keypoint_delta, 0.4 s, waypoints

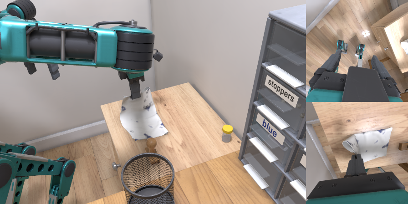R -91 541 750, 1 100 -1, 35 -1 -94, 3. L -397 455 780, 0 100 0, 91 0 -41, 94. Camera 633, -3 61 79, 100 6 0

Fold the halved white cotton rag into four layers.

R524517437497499503497499503 L500500500
